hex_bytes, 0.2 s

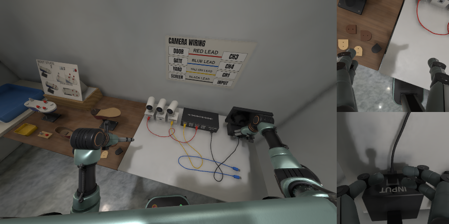R 512 729 387, -1 99 10, -97 -4 23, 29, tips 0 -24 129, 12 23 130, -12 22 130. L -270 551 275, -2 91 42, 100 0 6, 126, tips 0 75 145, 12 -74 147, -12 -74 147. Base. Camera 786, 0 76 65, 100 0 0

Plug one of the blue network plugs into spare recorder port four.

99D82F6EB8657DB989C8C80080D7FF8008008008008008007FD7FF7FD800800800000800800800800800800800800800800800800
